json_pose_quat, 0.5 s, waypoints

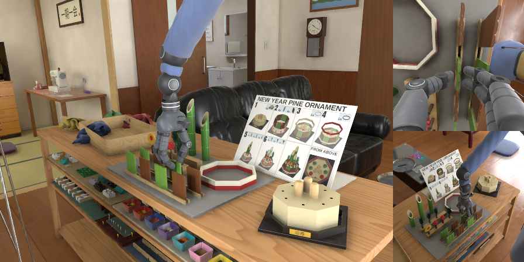R 637 -140 98, 0 0 -100, -100 6 0, 19, tips 0 -22 176, 15 20 178, -15 20 178. Camera -20 -967 476, 66 71 -25, 73 -69 -4
{"arm": {"position": [0.637, -0.140, 0.098], "rotation": [0.000, -0.686, 0.728, -0.001], "gripper": 0.019, "thumb": [0.000, -0.022, 0.176], "index": [0.015, 0.020, 0.178], "middle": [-0.015, 0.020, 0.178]}}

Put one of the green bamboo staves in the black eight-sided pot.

{"arm": {"position": [0.638, -0.140, 0.098], "rotation": [0.002, -0.685, 0.728, -0.002], "gripper": 0.011, "thumb": [0.000, -0.016, 0.176], "index": [0.015, 0.015, 0.178], "middle": [-0.015, 0.015, 0.178]}}
